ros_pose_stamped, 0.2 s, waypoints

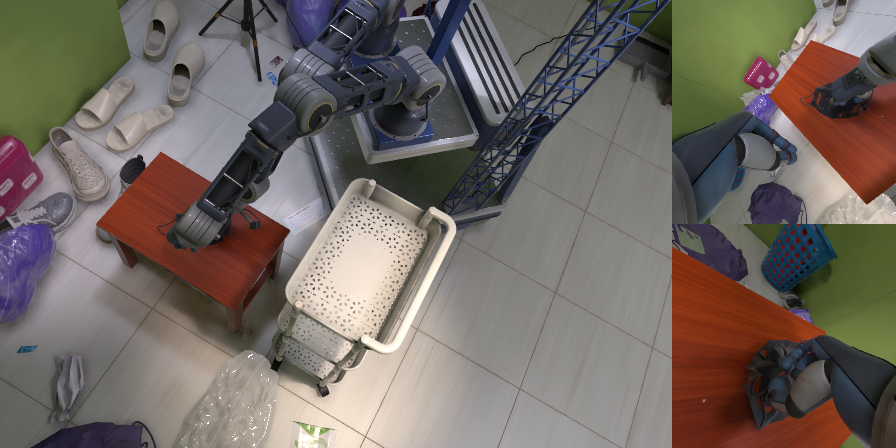R 723 243 374, 0 0 -100, 100 4 0, 9, tips 14 24 91, 15 55 92, 5 37 63, -8 34 55. L 790 362 571, -21 22 -95, -66 69 30, 0, tips 9 -36 104, 14 -42 105, 5 -37 56, -8 -35 50. Camera 794 878 1842, -25 -35 -90, -95 28 16
right_pose: {position: {x: 0.7228, y: 0.2425, z: 0.3742}, orientation: {x: 0.694, y: 0.720, z: -0.001, w: 0.001}}
right_gripper: {position: 0.0086}
right_thumb: {thumb_x: 0.0143, thumb_y: 0.0245, thumb_z: 0.0908}
right_index: {index_x: 0.0148, index_y: 0.0546, index_z: 0.0915}
right_middle: {middle_x: 0.0054, middle_y: 0.0367, middle_z: 0.0626}
right_ring: {ring_x: -0.0082, ring_y: 0.0337, ring_z: 0.0552}
left_pose: {position: {x: 0.7903, y: 0.3622, z: 0.5708}, orientation: {x: 0.368, y: -0.917, z: -0.141, w: 0.058}}
left_gripper: {position: 0.0000}
left_thumb: {thumb_x: 0.0085, thumb_y: -0.0363, thumb_z: 0.1043}
left_index: {index_x: 0.0141, index_y: -0.0417, index_z: 0.1051}
left_middle: {middle_x: 0.0053, middle_y: -0.0366, middle_z: 0.0559}
left_ring: {ring_x: -0.0084, ring_y: -0.0347, ring_z: 0.0500}

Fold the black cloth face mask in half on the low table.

right_pose: {position: {x: 0.7223, y: 0.2429, z: 0.3580}, orientation: {x: 0.685, y: 0.729, z: -0.002, w: 0.001}}
right_gripper: {position: 0.0088}
right_thumb: {thumb_x: 0.0143, thumb_y: 0.0244, thumb_z: 0.0908}
right_middle: {middle_x: 0.0054, middle_y: 0.0368, middle_z: 0.0628}
right_ring: {ring_x: -0.0082, ring_y: 0.0332, ring_z: 0.0552}
left_thumb: {thumb_x: 0.0134, thumb_y: -0.0448, thumb_z: 0.1018}
left_index: {index_x: 0.0152, index_y: -0.0344, index_z: 0.1023}
left_middle: {middle_x: 0.0053, middle_y: -0.0366, middle_z: 0.0558}
left_ring: {ring_x: -0.0085, ring_y: -0.0347, ring_z: 0.0505}
